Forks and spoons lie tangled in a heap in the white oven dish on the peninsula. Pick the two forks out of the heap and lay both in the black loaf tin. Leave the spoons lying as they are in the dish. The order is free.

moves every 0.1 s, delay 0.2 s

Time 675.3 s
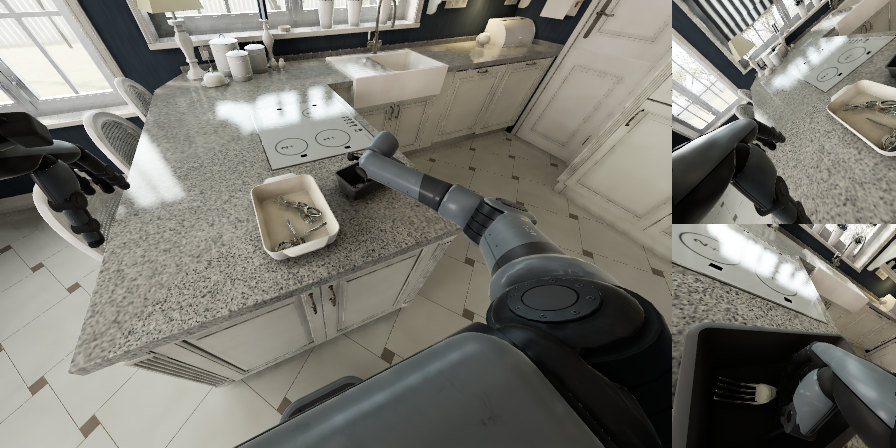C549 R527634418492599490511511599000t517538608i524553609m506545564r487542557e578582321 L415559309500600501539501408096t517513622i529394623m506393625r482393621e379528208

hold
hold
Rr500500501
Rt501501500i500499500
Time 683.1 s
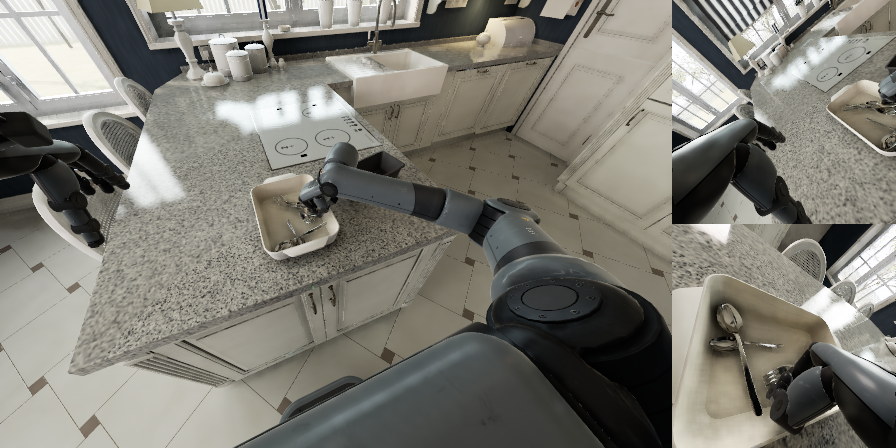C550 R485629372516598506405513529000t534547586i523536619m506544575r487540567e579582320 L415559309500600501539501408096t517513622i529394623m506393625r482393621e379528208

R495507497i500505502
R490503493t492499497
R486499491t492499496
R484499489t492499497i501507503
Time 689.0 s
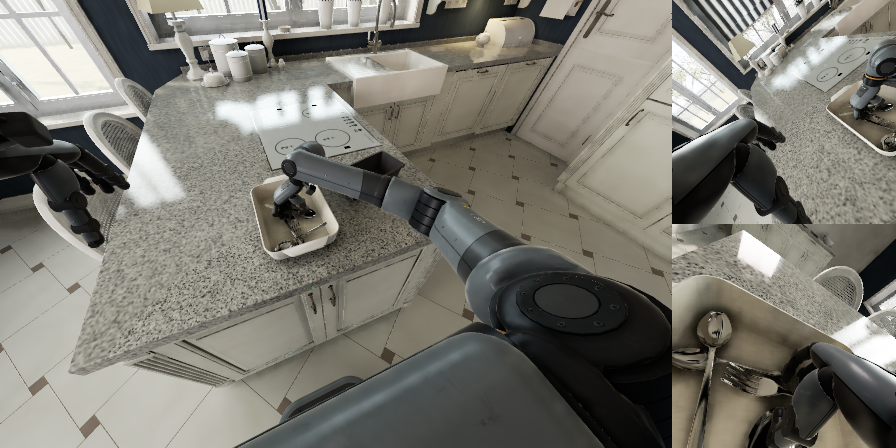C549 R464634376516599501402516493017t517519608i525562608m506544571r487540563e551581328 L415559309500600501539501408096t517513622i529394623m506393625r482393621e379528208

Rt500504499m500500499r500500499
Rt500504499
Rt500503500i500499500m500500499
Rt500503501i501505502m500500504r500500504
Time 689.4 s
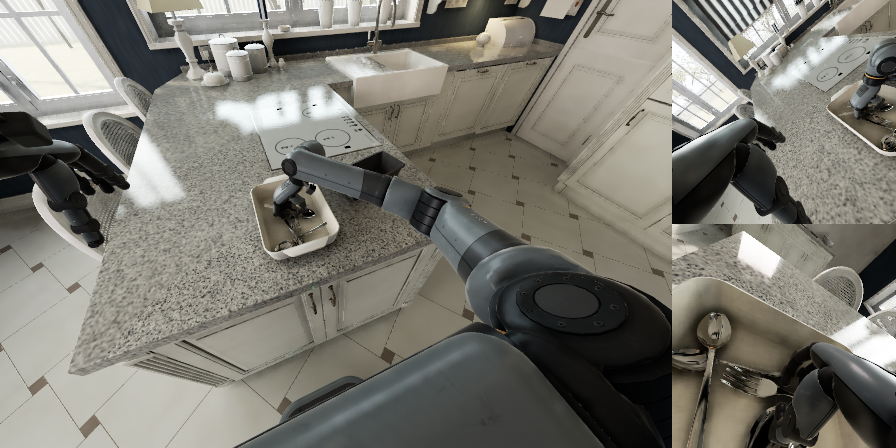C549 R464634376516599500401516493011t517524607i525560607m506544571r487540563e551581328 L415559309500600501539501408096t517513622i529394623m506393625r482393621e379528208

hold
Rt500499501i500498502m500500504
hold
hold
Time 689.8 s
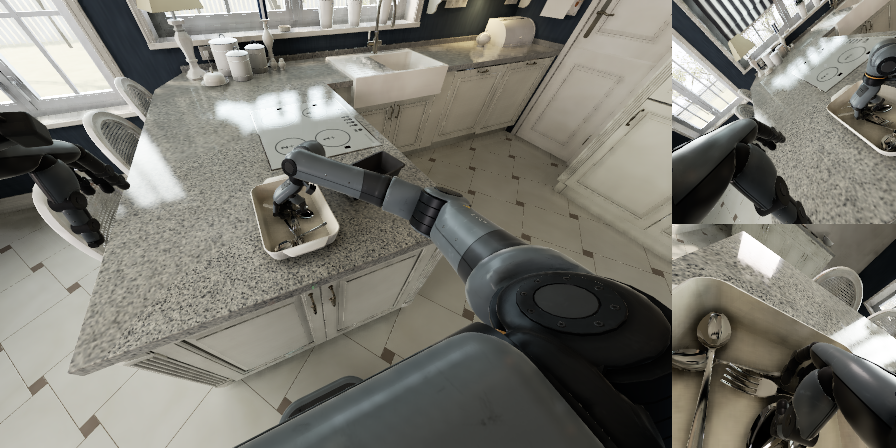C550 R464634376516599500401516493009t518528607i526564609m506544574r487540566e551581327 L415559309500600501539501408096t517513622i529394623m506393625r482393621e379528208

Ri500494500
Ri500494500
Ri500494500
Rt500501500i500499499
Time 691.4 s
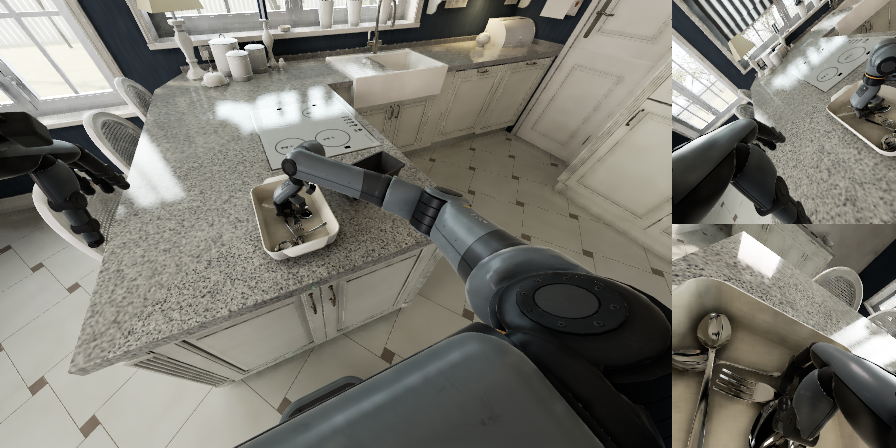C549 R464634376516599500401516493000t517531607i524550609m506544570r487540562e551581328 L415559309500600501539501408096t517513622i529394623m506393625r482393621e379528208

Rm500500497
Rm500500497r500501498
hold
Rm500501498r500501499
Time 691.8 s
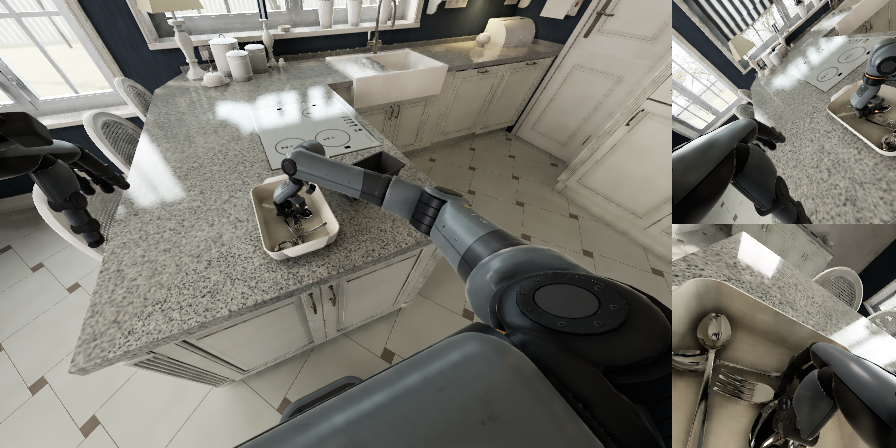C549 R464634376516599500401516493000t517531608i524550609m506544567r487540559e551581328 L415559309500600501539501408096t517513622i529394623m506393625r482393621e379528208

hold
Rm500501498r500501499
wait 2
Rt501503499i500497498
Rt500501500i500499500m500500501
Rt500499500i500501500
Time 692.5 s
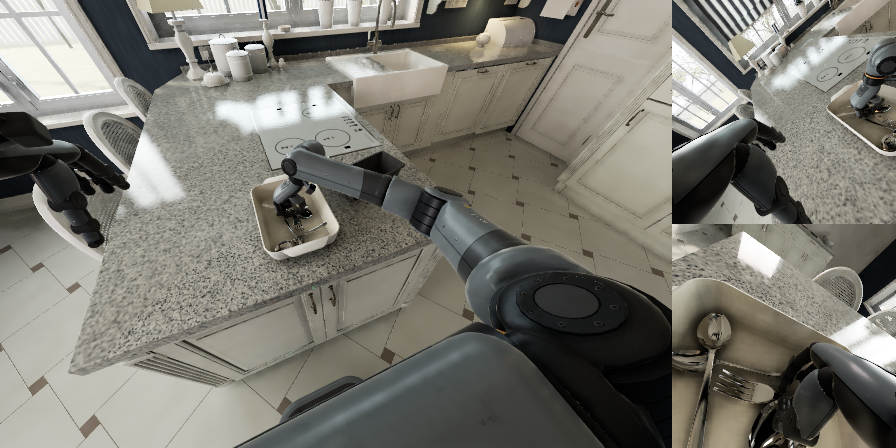C549 R464634376516599500401516493000t517531608i524550609m506545563r487542557e551581328 L415559309500600501539501408096t517513622i529394623m506393625r482393621e379528208

Rt500498500i500502500
Rt500497500i500503500
Rt500497500i500503500
Rt500494500i501509500m500499502r500499503
Rt500496500i501511500m500499505r500499505
Rt500499500m500500506r500499505
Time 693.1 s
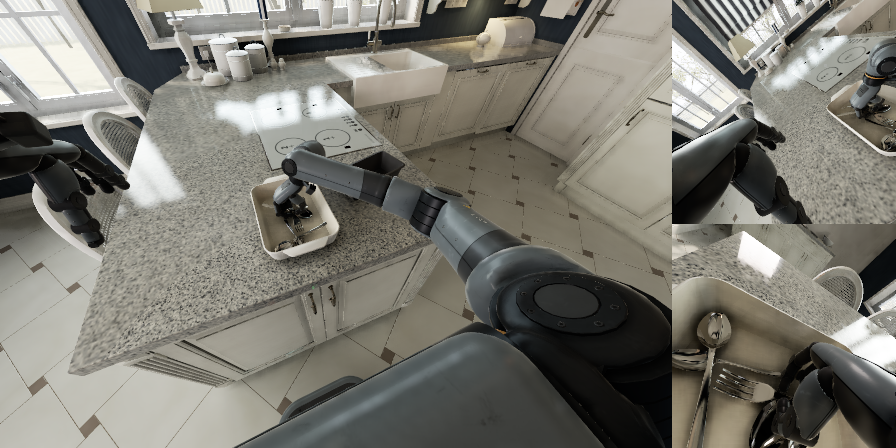C550 R464634376516599500401516493004t517528607i524553609m506545564r487542557e551581327 L415559309500600501539501408096t517513622i529394623m506393625r482393621e379528207

Rt500503500m500500506r500499506
Rt500504500m500500506r500499505
Rt500503500
R500498500m500500503r500500502
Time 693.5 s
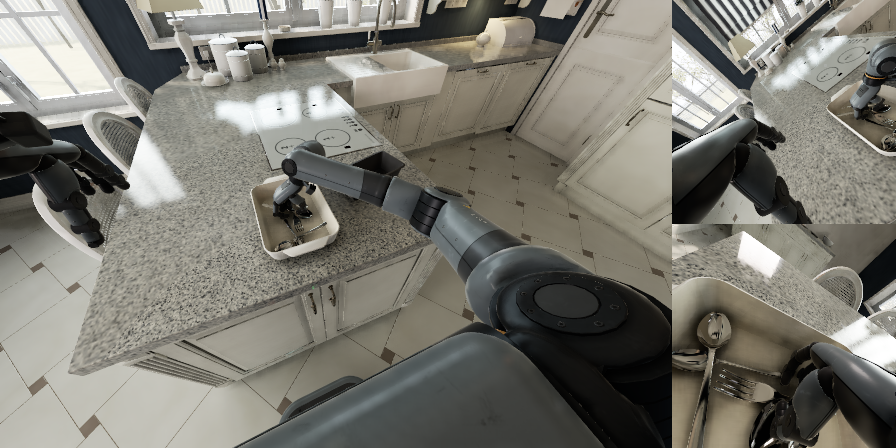C550 R464634376516599500401516493010t517527608i525563609m506544571r487541563e551581327 L415559309500600501539501408096t517513622i529394623m506393625r482393621e379528208

R500493500
R500488500
R501487500500501500500
R502487500501503500500
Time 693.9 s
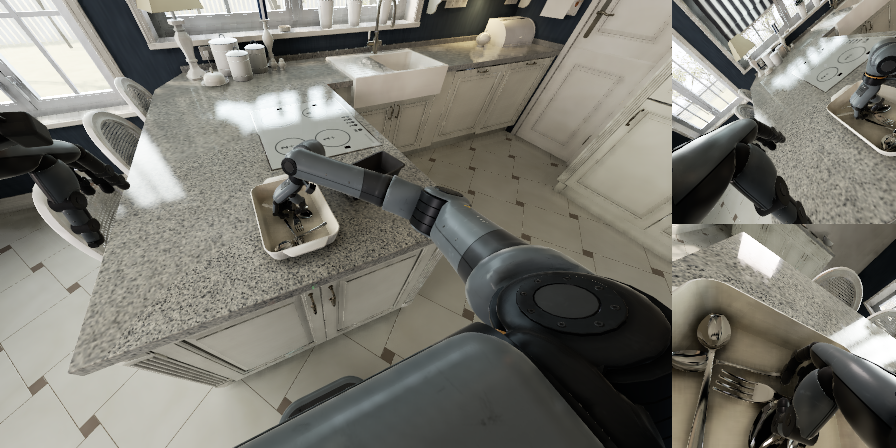C550 R464633376516599500401516493008t517529608i525563609m506544574r487540566e552580328 L415559309500600501539501408096t517513622i529394623m506393625r482393621e379528208

R505487501502507500500
R508487501503510500500
R510485502505512501500
R511484502505514501500
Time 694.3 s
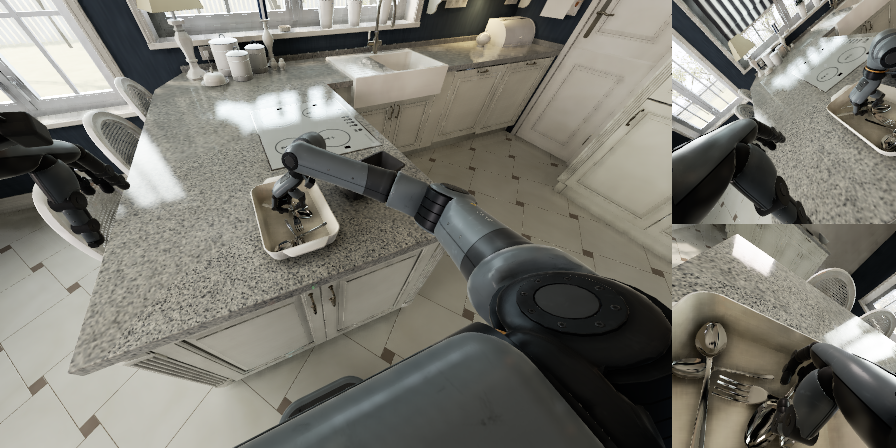C550 R465627377516599501401516501008t517529608i525563609m506544575r487540566e556579328 L415559309500600501539501408096t517513622i529394623m506393625r482393621e379528208

R510484502505514501500
R509487502504512500500
R507490502503509500500
R505493501502506500500
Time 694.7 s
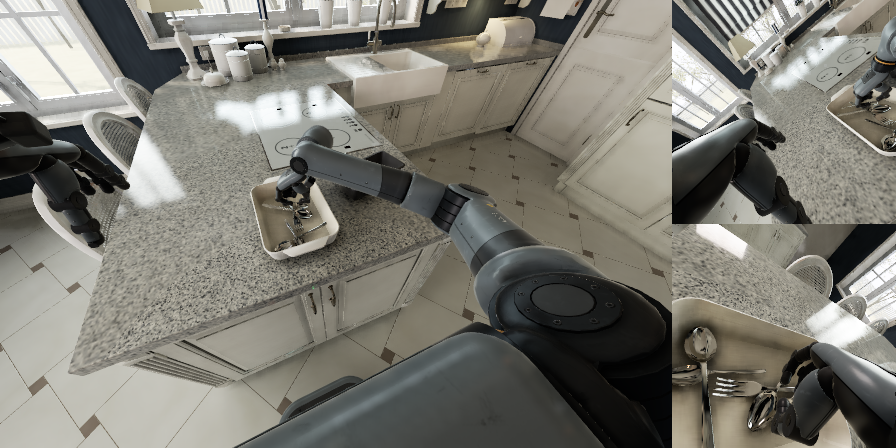C549 R469620378515599506403513521008t517529608i525563609m506544575r487540566e564579327 L415559309500600501539501408096t517513622i529394623m506393625r482393621e379528208

R503497501501503500500
R501499500
hold
hold
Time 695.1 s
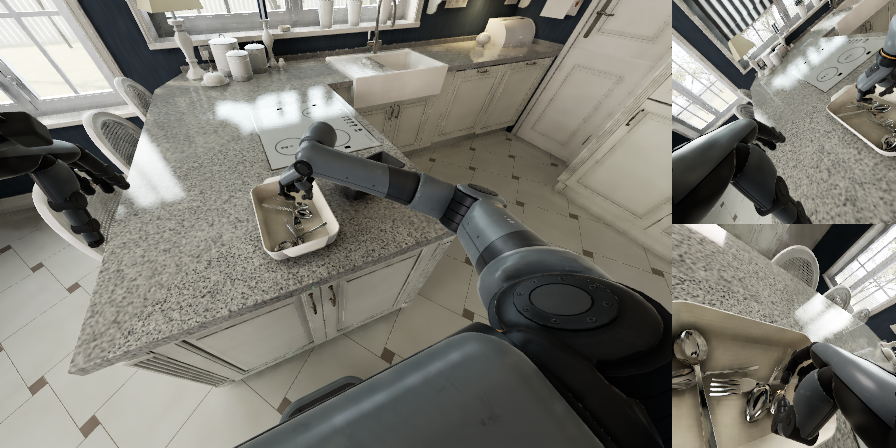C550 R471618378515599507405513529008t517529608i525563609m506544575r487540566e565578326 L415559309500600501539501408096t517513622i529394623m506393625r482393621e379528208

Rt501501500i500501501
Rt517509503i501513507m500500510r500499503
Rt538526499i503537510m500517537r500502522
Rt546543487i506567494m500564549r498535550
Rt533555472i507565481m500598524r493587540
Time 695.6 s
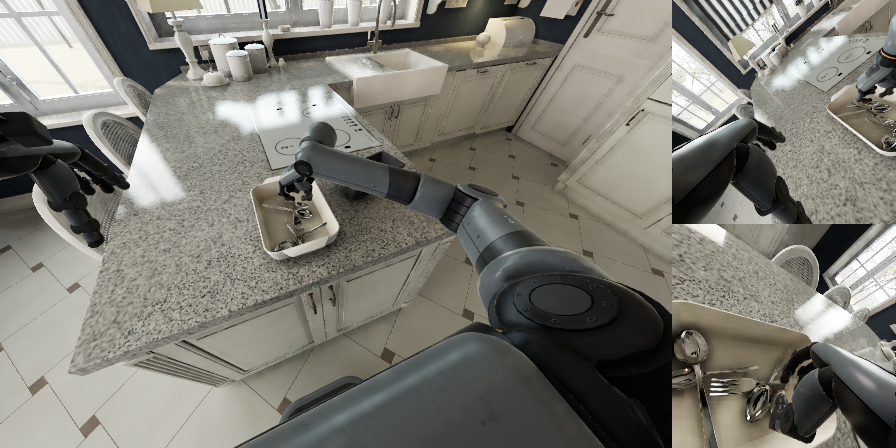C550 R471618378515599507405513529007t526533610i526570614m506543580r487540568e565578326 L415559309500600501539501408096t517513622i529394623m506393625r482393621e379528208

Rt507552467m500593491r491602507
Rt489537475
Rt489517489i500501499m500513491r498522488
Rt495499502i498484515m500488509r500499500
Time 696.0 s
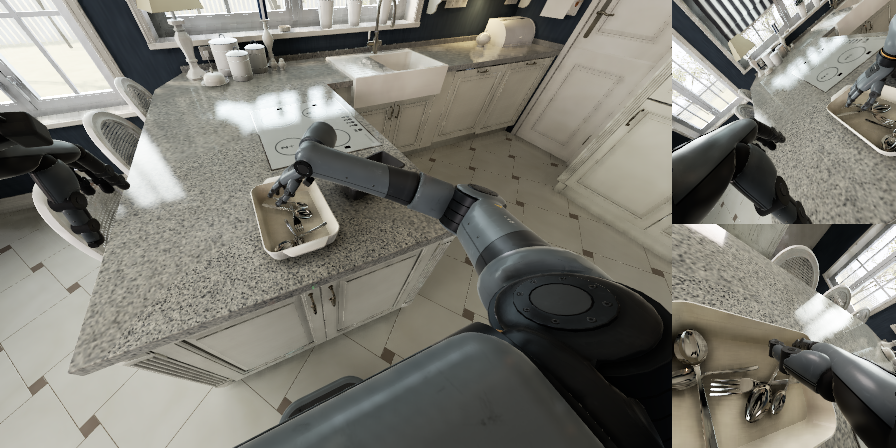C550 R471618378515599507405513529031t565597578i533641599m506647607r479637604e565578326 L415559309500600501539501408096t517513622i529394623m506393625r482393621e379528208

Rt497482511i495454528m500446521r503468518
Rt488468513i492424526m500408496r507423507
Rt475458507i493426512m500413463r508410475
Rt469459497m500446455r505433450
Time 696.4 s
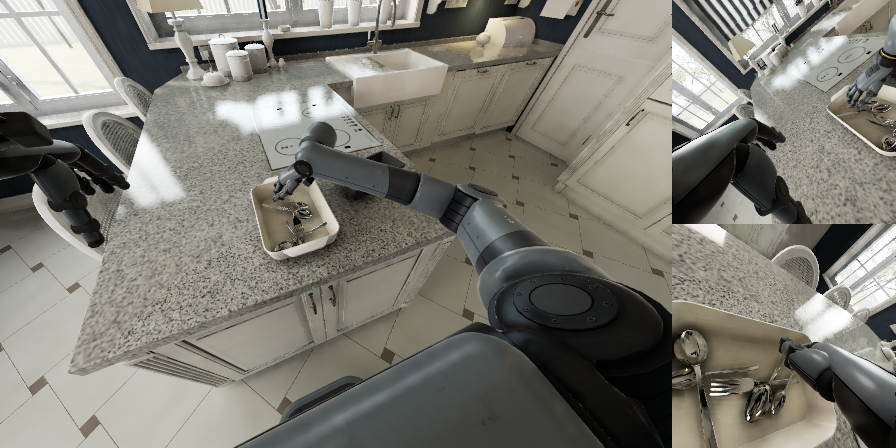C550 R471618378515599507405513529006t558593582i530614620m506617623r480623613e565578326 L415559309500600501539501408096t517513622i529394623m506393625r482393621e379528208

Rt476470493m500484471
Rt488486495i499493498
Rt493495496i500496499m500499494r500499494
R501502500t497498498i500495499m500500495
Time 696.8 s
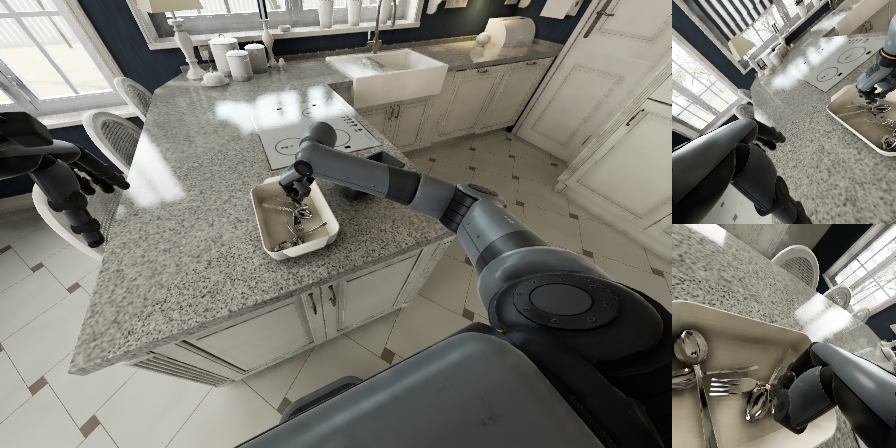C550 R471618378515599507405513529000t526547582i524552625m506544580r487541569e565578326 L415559309500600501539501408096t517513622i529394623m506393625r482393621e379528208

R502507500i500496499
R504513499i500496499m500500498
R506516498500500499500i500498499
R507518498
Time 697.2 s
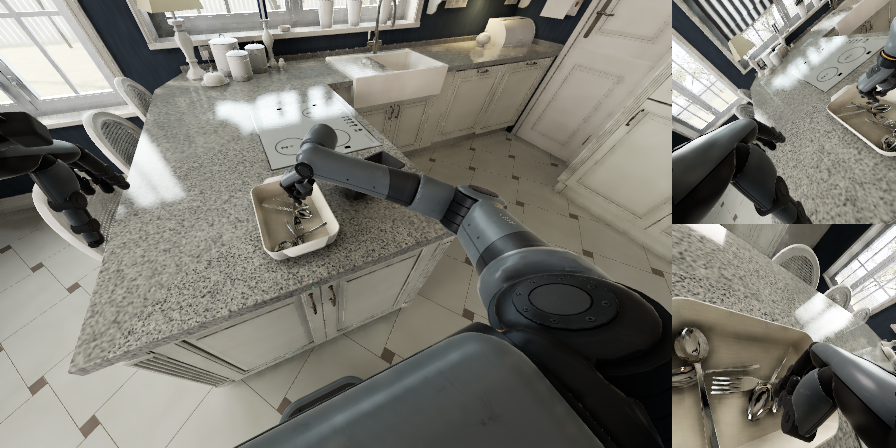C550 R472621378515599507405513529000t524545580i524547624m506544575r487540567e566579326 L415559309500600501539501408096t517513622i529394623m506393625r482393621e379528208

R506516499i500499500
R504513499i500501500
R502507499i500501500
Ri500499500
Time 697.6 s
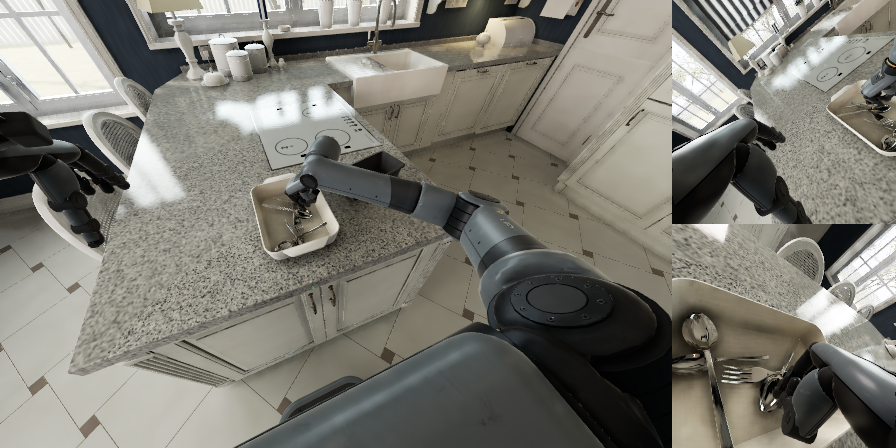C550 R475628378516598507405514529000t523544580i523547624m506544575r487540567e568582324 L415559309500600501539501408096t517513622i529394623m506393625r482393621e379528208

hold
Ri500499500
R500500500i500499500
R500502500
R500504500i500499500
R501505500
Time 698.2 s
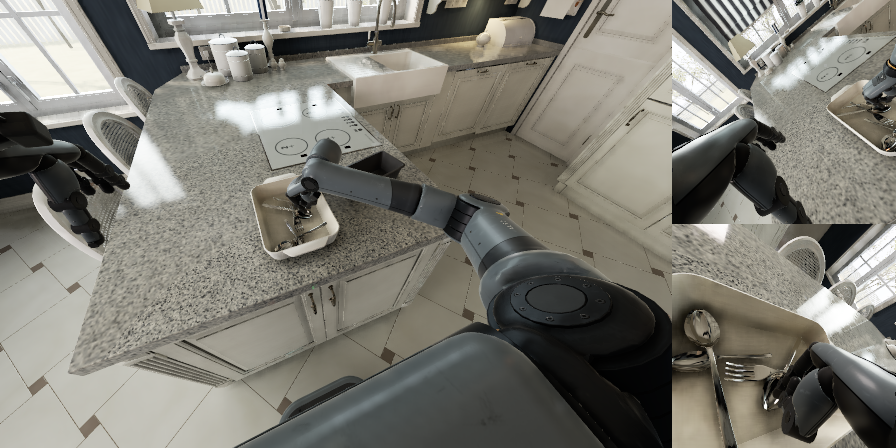C550 R475628378516598507405514529000t523544580i524548624m506544575r487540567e568582324 L415559309500600501539501408096t517513622i529394623m506393625r482393621e379528208

R501505500
R500504499
R500504499
R500505500
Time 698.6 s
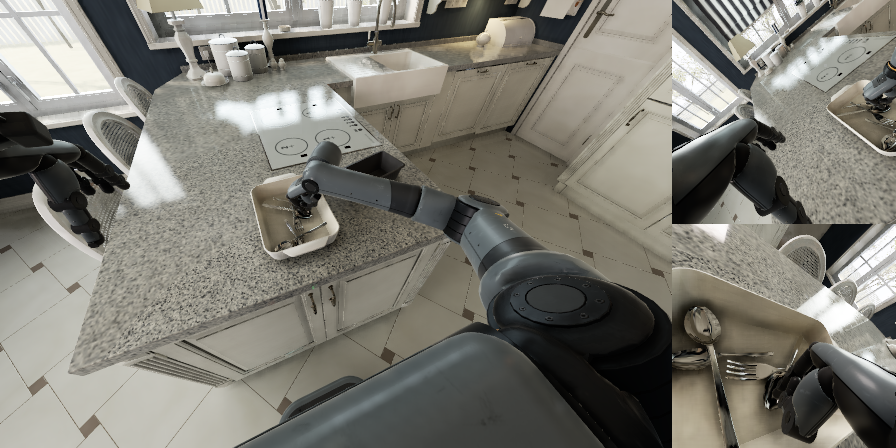C550 R475630378516598507405514529000t523544580i524548624m506544575r487540567e568583324 L415559309500600501539501408096t517513622i529394623m506393625r482393621e379528208

R500504500
R500499499
hold
hold
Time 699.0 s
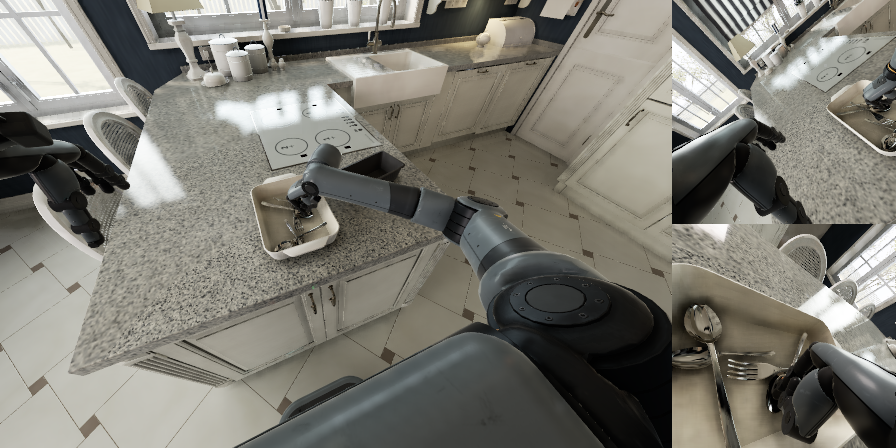C549 R475631378516598507405513529000t523544580i523547624m506544575r487540567e568583324 L415559309500600501539501408096t517513622i529394623m506393625r482393621e379528208

hold
hold
hold
hold
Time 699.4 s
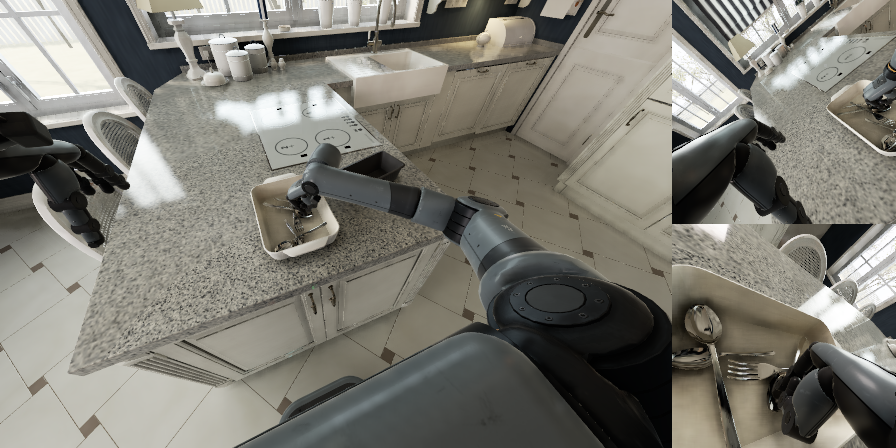C550 R475631377516598507405514529000t523544580i523547624m506544575r487540567e568583323 L415559309500600501539501408096t517513622i529394623m506393625r482393621e379528208

hold
R504500502
R508500504
R511500505
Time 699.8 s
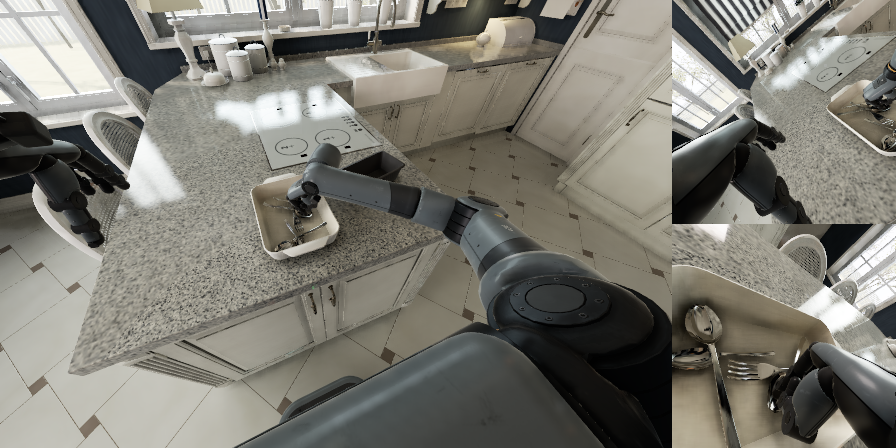C550 R475631377516598507405514529000t523544580i523547624m506544575r487540567e568583323 L415559309500600501539501408096t517513622i529394623m506393625r482393621e379528208

R512500506
R512500506
R511499506
R510500505
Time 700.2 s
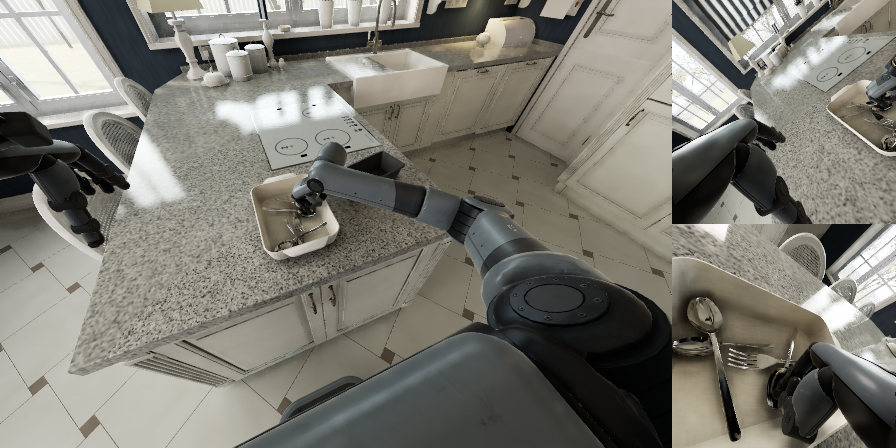C549 R479631380516598507405513529000t523544580i523547624m506544575r487540567e571582323 L415559309500600501539501408096t517513622i529394623m506393625r482393621e379528208

R509499504
R505494502
R499488500
R495484499500499500500
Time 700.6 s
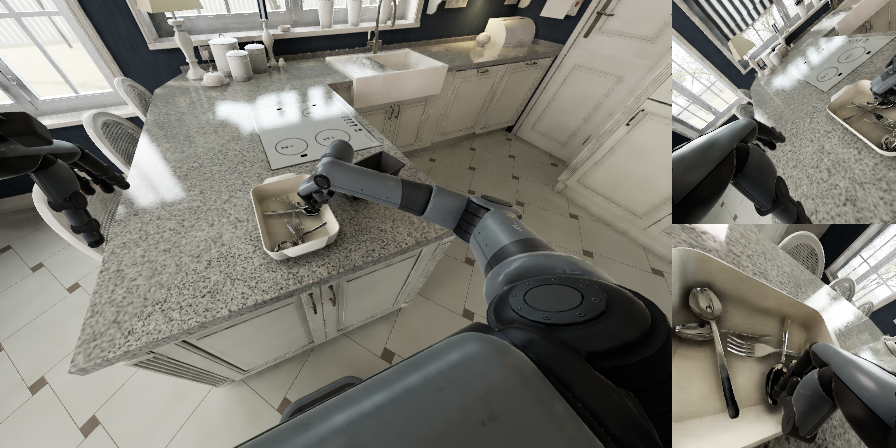C549 R483630382516598507405514529000t523544580i523547624m506544575r487540567e573581323 L415559309500600501539501408096t517513622i529394623m506393625r482393621e379528208

R493483498499498500500
R487484497498494499500
R482487495496489499500
R477487494495486499500
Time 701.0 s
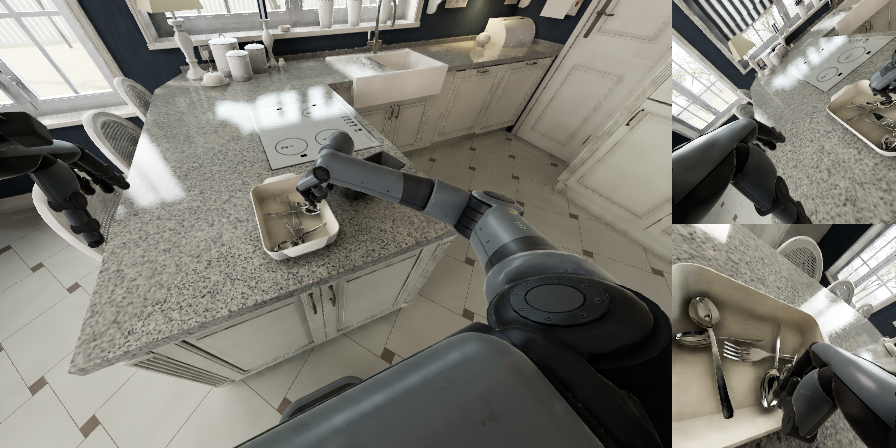C549 R481624381516598507405514527000t523544580i523547624m506544575r487540567e571579325 L415559309500600501539501408096t517513622i529394623m506393625r482393621e379528208

R475487494495485499500
R476488494495485499500
R480490494496487499500
R485492495497491500500
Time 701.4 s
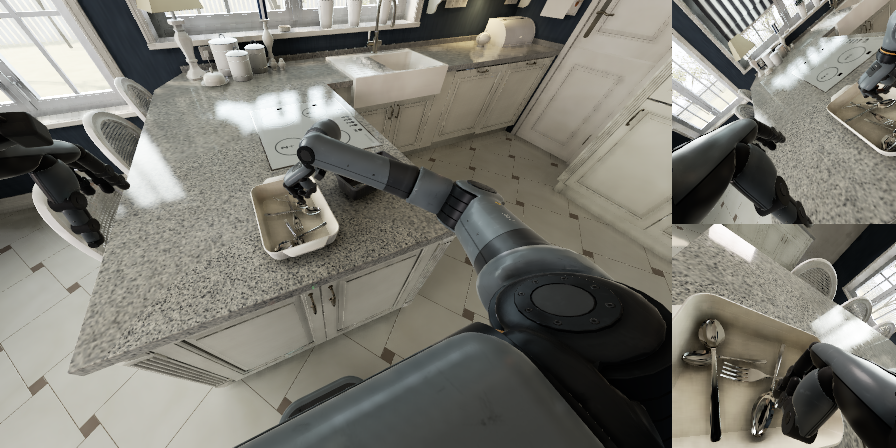C550 R471618378517598503402517505000t523544580i523547624m506544575r487540567e560576329 L415559309500600501539501408096t517513622i529394623m506393625r482393621e379528208

R490494497498494500500
R495496499499496500500
hold
R500500500
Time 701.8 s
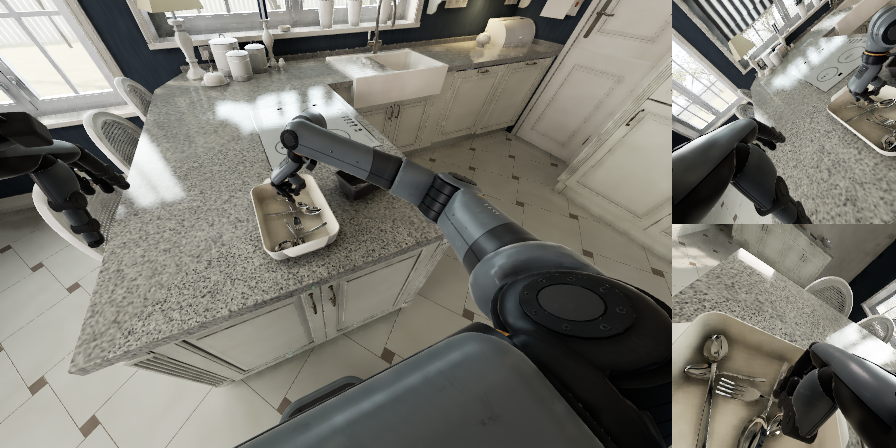C550 R466615376517598502402518492000t523544580i523547624m506544575r487540567e553574330 L415559309500600501539501408096t517513622i529394623m506393625r482393621e379528208

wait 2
Rt500500508i501509503
Rt498492528i502527505
Rt495469542i504543503
Rt494446534i505549498
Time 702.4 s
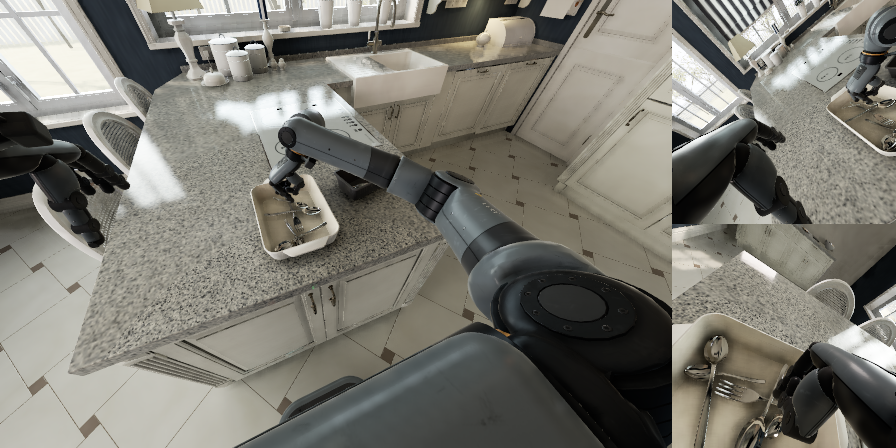C550 R465615376517598502402517491000t523544584i524551625m506544575r487540567e553574330 L415559309500600501539501408096t517513622i529394623m506393625r482393621e379528208

Rt496451516i504536495
Rt498470501
Rt499488498
hold
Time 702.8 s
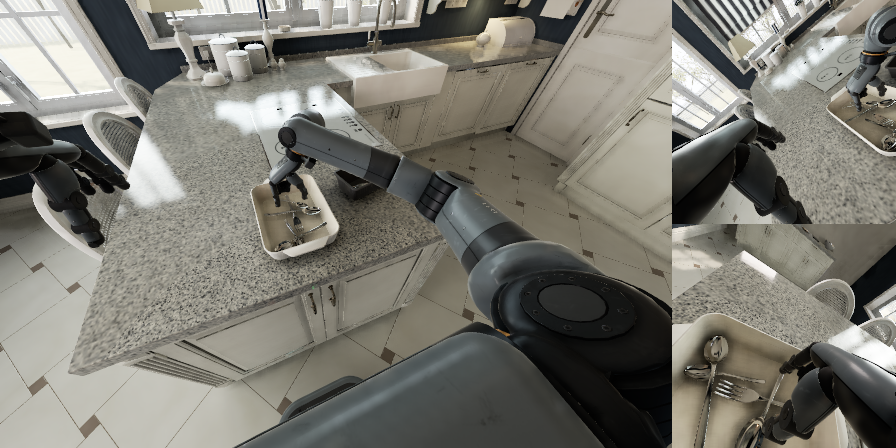C550 R465615376517598502402517491061t517495624i528601625m506544575r487540567e553574330 L415559309500600501539501408096t517513622i529394623m506393625r482393621e379528208

hold
Rt500499500
R500500500500501500500t500502501i500497501
R500503499500502500500t500507502i499491501
R500506499500503500500t500512502i499488501
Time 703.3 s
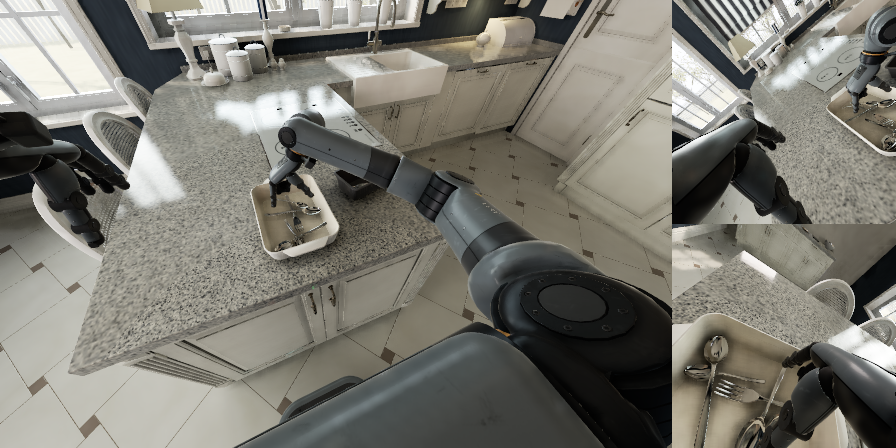C550 R465615376517598502402517491070t517487622i529604624m506544575r487540567e553574330 L415559309500600501539501408096t517513622i529394623m506393625r482393621e379528208

R501508499500504500500t500510501i499489499
R501508499500504499500t500511498i499491494
R501507498500504499500t500510493i499489488
R500507498500504500500t500511488i499488485
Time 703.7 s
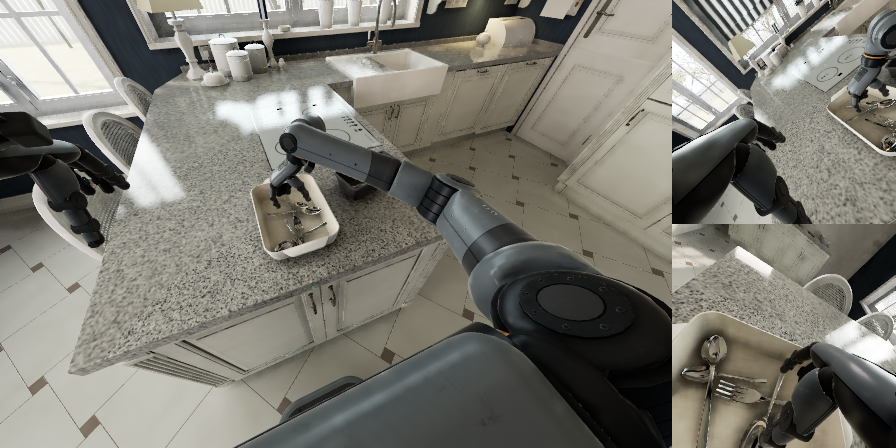C550 R466618376518598501402518496051t517499624i528591625m506544575r487540567e554575330 L415559309500600501539501408096t517513622i529394623m506393625r482393621e379528208

R500508499500504500500t500512486i499490489
R501508499500504499500t500510489i499490494
R501507498500504499500t500510494i499490498
R500507499500504500500t500510498i499489500
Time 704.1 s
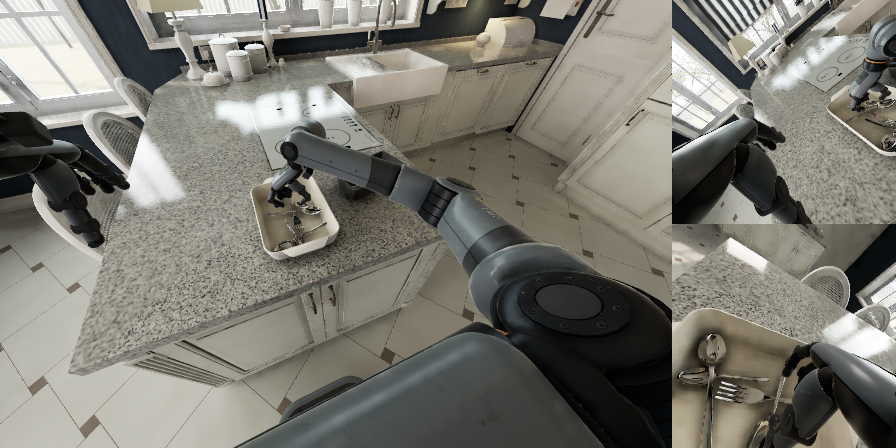C550 R466621375519598499402519503027t517515610i527575609m506544575r487540567e555577329 L415559309500600501539501408096t517513622i529394623m506393625r482393621e379528208

R500507499500504500500t500511499i499495500
R500508499500503500500i500496500
R501509499500502500500t501500499i500497498m500500499r500500499
R501512499t500495500i500498500m500501500
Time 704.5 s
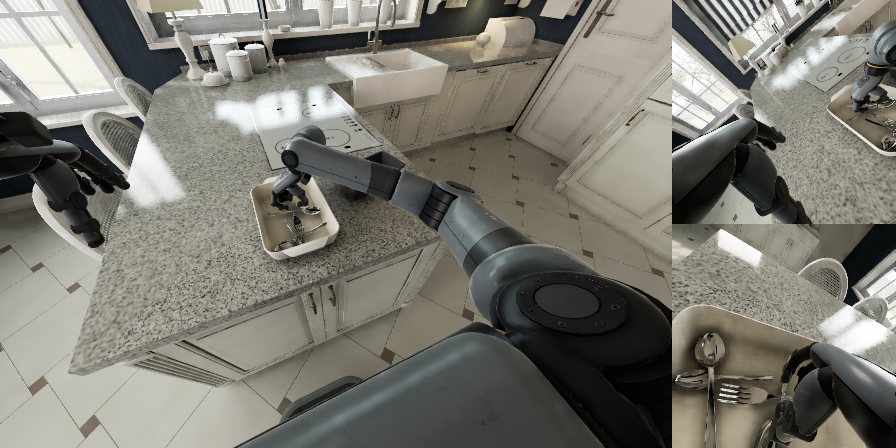C550 R466624375519598498402519508011t517527607i526565609m506544575r487540567e556579328 L415559309500600501539501408096t517513622i529394623m506393625r482393621e379528208

R500514500t500499500m500500501
R499514501t500502501m500500501
R500513501
R500511501t500502499i500498499m500500499
